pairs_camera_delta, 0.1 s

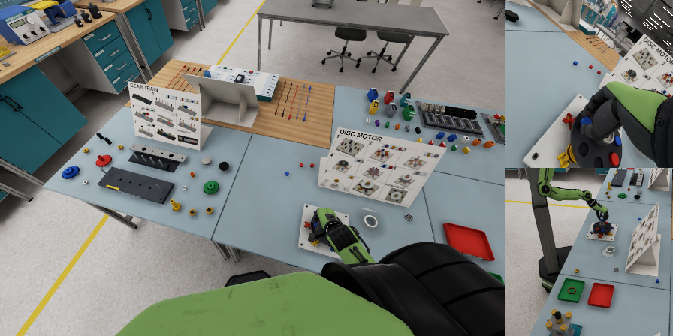R 262 227 777, 0 55 83, 15 -82 55, 12, tips 15 31 124, 24 58 125, 6 59 125, -10 43 56. Base. Head -10 56. Camera 855, 0 -56 -83

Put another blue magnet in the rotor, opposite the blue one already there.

position x=+0 y=+6 z=+2 rotation rx=-0.1 ry=-0.2 rz=-0.3 grip=-12 thumb thumb_x=+1 thumb_y=+10 thumb_z=-3 index index_x=-1 index_y=-5 index_z=-2 middle middle_x=-1 middle_y=-5 middle_z=-3 ring ring_x=+0 ring_y=+0 ring_z=+0 | base forward=+0 left=+0 turn_left=+0.0
